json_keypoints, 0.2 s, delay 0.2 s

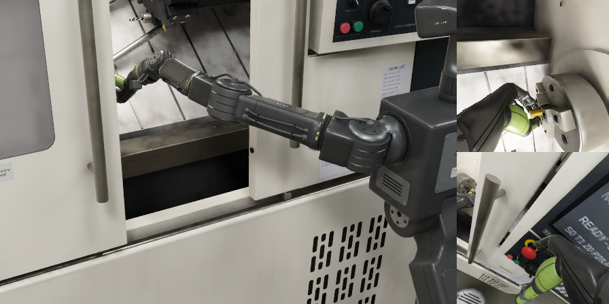R 295 30 823, 0 0 -100, 100 0 0, 96, tips 15 -12 123, 21 106 124, 4 106 125, -13 107 122, -28 104 102. L 738 582 439, 78 62 9, -14 3 99, 14, tips 15 -33 124, 21 -62 125, 5 -61 124, -13 -57 122, -28 -59 110. Camera -953 1103 1159, 77 -43 -47, -47 -88 3
{"right": {"points": [295.2, 30.0, 942.9, 237.0, 29.9, 823.0, 353.0, 29.9, 822.8], "thumb": [14.9, -12.0, 123.1], "index": [21.1, 105.6, 124.2], "middle": [3.9, 106.3, 125.3], "ring": [-12.6, 106.7, 121.6], "little": [-28.1, 104.3, 102.2]}, "left": {"points": [644.8, 507.8, 428.2, 736.0, 582.7, 455.8, 740.7, 581.7, 422.6], "thumb": [15.3, -33.0, 123.8], "index": [20.8, -61.6, 125.4], "middle": [4.7, -61.4, 124.3], "ring": [-12.8, -56.9, 121.6], "little": [-27.8, -59.0, 109.6]}}

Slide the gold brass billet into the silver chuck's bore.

{"right": {"points": [294.9, 30.0, 942.9, 236.8, 30.1, 823.0, 352.8, 30.0, 822.9]}, "left": {"points": [644.8, 507.8, 428.3, 735.3, 582.8, 460.9, 741.4, 581.5, 418.0], "thumb": [15.3, -27.0, 123.9], "index": [20.9, -67.5, 125.4], "middle": [4.6, -67.0, 124.2], "ring": [-12.8, -63.0, 121.6], "little": [-27.8, -65.2, 109.6]}}
